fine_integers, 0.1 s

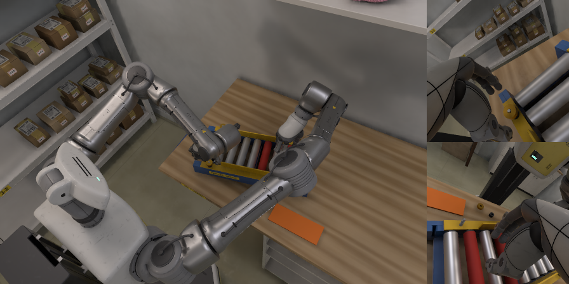R 665 -266 156, -1 0 -100, -94 34 1, 36, tips 14 24 134, 25 77 135, 7 76 135, -11 43 71. L 483 -12 128, 0 0 -100, 18 -98 0, 67, tips 12 -10 134, 26 -92 136, 6 -94 135, -11 -44 71. Base. Camera 59 -505 1103, 41 43 -80, 59 -80 -12
66545,-26558,15627,18066,-25632,-69,3577,1426,2447,13430,2544,7653,13542,720,7635,13484,-1073,4339,7102,48325,-1234,12756,-31286,-2797,74,6699,1190,-976,13395,2564,-9226,13580,638,-9363,13530,-1073,-4350,7127,0,0,0

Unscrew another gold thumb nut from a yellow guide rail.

66544,-26570,15629,18064,-25630,-66,3601,1439,2387,13424,2552,7699,13536,718,7553,13476,-1074,4323,7034,48262,-1209,12198,-31287,-2794,65,4828,1390,-2028,13397,2564,-8338,13584,638,-8257,13530,-1086,-4327,7133,0,0,0
